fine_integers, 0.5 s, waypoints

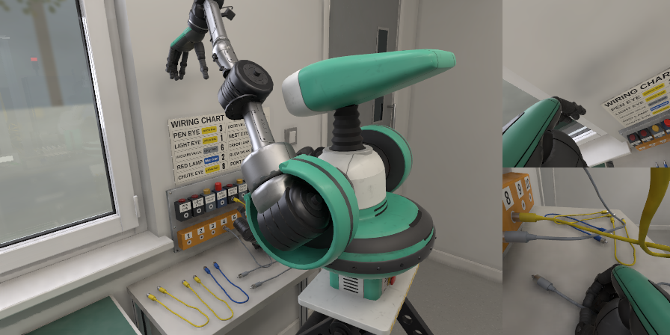R 471 -282 -3, 40 -29 -87, -59 -81 0, 0, tips 18 36 106, 19 53 108, 6 43 74, -10 40 66, -21 39 59. L 515 -20 690, 3 0 -100, -100 0 -3, 96, tips 15 12 123, 21 -106 124, 4 -106 125, -13 -107 122, -28 -104 102. Base. Camera -227 649 666, 60 -75 -27, -79 -61 -5
47098,-28233,-341,27476,-8953,7322,0,1788,3647,10635,1933,5313,10831,608,4300,7417,-1019,4016,6571,-2102,3857,5922,51467,-1969,69013,-22029,22093,-380,9600,1504,1197,12309,2111,-10564,12424,395,-10618,12530,-1256,-10691,12154,-2815,-10438,10222,0,0,0

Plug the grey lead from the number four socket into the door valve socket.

46720,-27988,-219,27475,-8952,7323,0,1769,3962,10543,1981,4821,10679,601,4310,7438,-1025,4016,6586,-2078,3860,5924,51463,-1972,69016,-22029,22092,-380,9600,1503,1197,12309,2112,-10564,12424,395,-10618,12530,-1257,-10691,12154,-2816,-10438,10222,7,4,1
